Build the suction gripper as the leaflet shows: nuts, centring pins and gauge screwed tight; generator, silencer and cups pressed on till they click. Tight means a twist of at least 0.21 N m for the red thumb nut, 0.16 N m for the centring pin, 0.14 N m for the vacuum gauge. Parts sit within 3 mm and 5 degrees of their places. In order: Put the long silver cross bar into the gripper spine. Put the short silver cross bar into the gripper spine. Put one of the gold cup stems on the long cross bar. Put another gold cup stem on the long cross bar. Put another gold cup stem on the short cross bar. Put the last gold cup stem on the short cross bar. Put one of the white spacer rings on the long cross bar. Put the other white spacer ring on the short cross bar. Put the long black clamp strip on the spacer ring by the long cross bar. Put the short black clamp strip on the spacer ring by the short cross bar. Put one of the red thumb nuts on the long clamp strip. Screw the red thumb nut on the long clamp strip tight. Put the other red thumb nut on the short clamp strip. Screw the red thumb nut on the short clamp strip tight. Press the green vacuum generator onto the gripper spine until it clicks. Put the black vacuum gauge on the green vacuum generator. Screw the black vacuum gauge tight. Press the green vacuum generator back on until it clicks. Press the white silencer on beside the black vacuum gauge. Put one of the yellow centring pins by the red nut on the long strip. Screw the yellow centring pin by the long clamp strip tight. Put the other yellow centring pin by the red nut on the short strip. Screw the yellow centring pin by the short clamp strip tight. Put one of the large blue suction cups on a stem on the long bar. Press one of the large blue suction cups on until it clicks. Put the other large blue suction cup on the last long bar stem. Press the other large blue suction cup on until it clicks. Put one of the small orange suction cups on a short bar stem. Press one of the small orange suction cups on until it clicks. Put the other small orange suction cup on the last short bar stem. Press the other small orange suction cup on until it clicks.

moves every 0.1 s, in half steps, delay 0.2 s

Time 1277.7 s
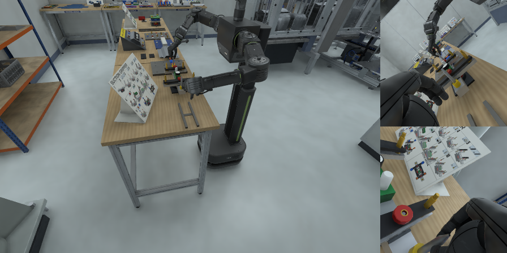C542 R469637601499600497418498442002t513529604i513549605m505537557r491535551l482534546e517576684 L503630461493594533522534409052t513493605i520429606m506428605r491466555l482467550e579585442

hold
R502504501
R502504501
R502504501
R503504502
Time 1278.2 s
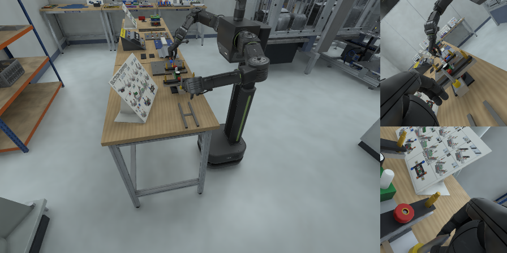C542 R469638601499600497418498442002t513529604i513549605m505537557r491535551l482534546e517576684 L503630461493594533522534409052t513493605i520429606m506428605r491466555l482467550e579585442

hold
R503504502
hold
R502504501
hold
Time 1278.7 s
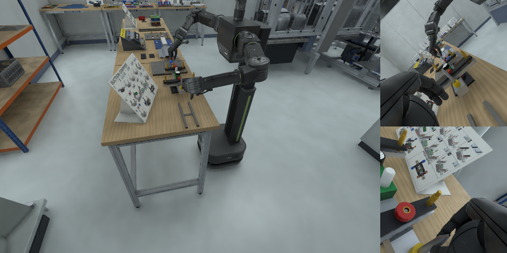C542 R469639601499600496418497442001t513529604i513549605m505537557r491535551l482534546e517577684 L503630461493594533522534409052t513493605i520429606m506428605r491466555l482467550e579585442

hold
R502498501
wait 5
Rt501506498i501494498m500500501r500500501l500500501
Rt500497500i500503500m500500502r500500502
Rt499495500i501505500m500500503l500500502
Rt496496500i504504500r500500502
Rt492500500i507500500m500500502r500500502l500500502
Rt490504500i509496500m500500502
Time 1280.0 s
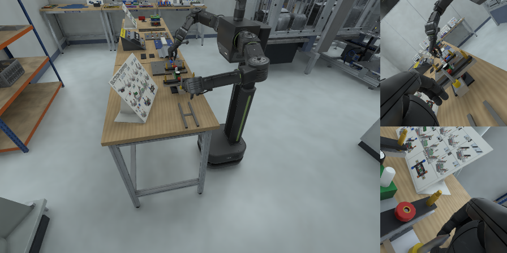C542 R469639601499600497418498442007t511525604i515552605m505537559r491535553l482534548e517577684 L503630461493594533522534409052t513493605i520429606m506428605r491466555l482467550e579585442

Rt493506500i507495500r500500502
Rt499507500i502494500l501500501
Rt505509499i497491498
Rt508510499i494489497m500500501
Rt509505499i495492497r500500501l500500501
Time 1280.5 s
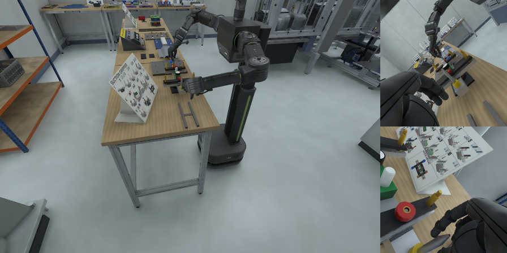C542 R469639601499600497418498442000t504532604i523546605m505537561r491535555l482534550e517577684 L503630461493594533522534409052t513493605i520429606m506428605r491466555l482467550e579585442

R502500504
Rt508504499i497493497
Ri497493497
Rt508505498
Ri497492497
